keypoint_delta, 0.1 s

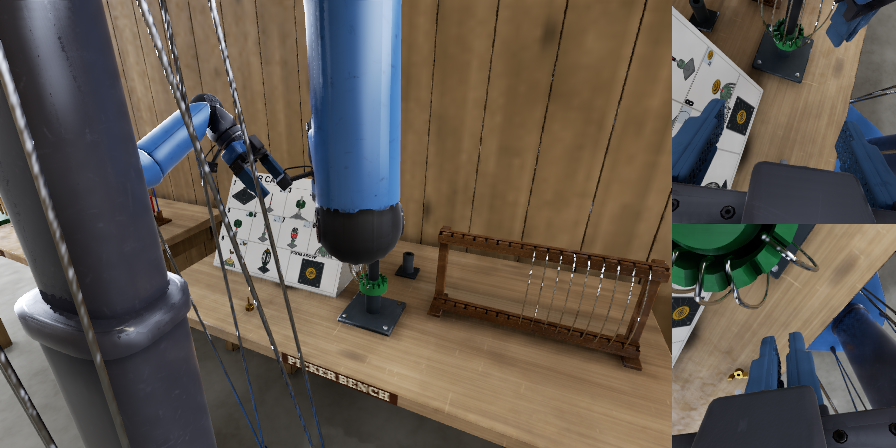R -19 334 696, 0 100 0, 33 0 -94, 10. L -151 252 813, 64 74 -21, -32 0 -95, 94. Base. Camera 1309, -1 40 92, 100 3 0

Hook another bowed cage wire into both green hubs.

R518499471497500498500500499 L500500500
